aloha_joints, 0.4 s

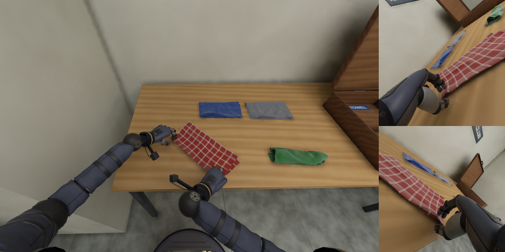R joints 0 10 -57 107 -54 -104 86, 381 -105 31, 26 -26 -93, 71 -61 36, 22, tips 15 29 125, 23 65 126, 6 65 125, -10 40 66, -22 39 59. L joints 24 30 -42 86 58 -30 -24, 576 94 32, 26 -25 -93, -66 66 -36, 22, tips 15 -28 124, 24 -65 125, 6 -66 126, -10 -40 66, -21 -39 59. Torso joints 773. Base. Head 0 50. Camera 127 0 681, 64 0 -77, 0 -100 0
[0.414, 0.523, -0.730, 1.496, 1.010, -0.528, -0.421, 0.23, 0.015, -0.028, 0.124, 0.024, -0.065, 0.125, 0.006, -0.066, 0.126, -0.010, -0.040, 0.066, -0.021, -0.039, 0.059, 0.007, 0.175, -0.998, 1.874, -0.937, -1.809, 1.499, 0.22, 0.015, 0.029, 0.125, 0.023, 0.065, 0.126, 0.006, 0.065, 0.125, -0.010, 0.040, 0.066, -0.022, 0.039, 0.059, 0.773, 0.000, 0.000, 0.000, 0.000, 0.872]

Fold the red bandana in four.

[0.431, 0.543, -0.707, 1.582, 0.922, -0.655, -0.301, 0.23, 0.015, -0.029, 0.124, 0.024, -0.065, 0.125, 0.006, -0.066, 0.125, -0.010, -0.041, 0.066, -0.021, -0.039, 0.059, 0.006, 0.157, -0.974, 1.965, -0.902, -1.856, 1.415, 0.22, 0.015, 0.028, 0.124, 0.023, 0.065, 0.126, 0.006, 0.065, 0.125, -0.010, 0.040, 0.066, -0.021, 0.039, 0.059, 0.773, 0.000, 0.000, 0.000, 0.000, 0.875]
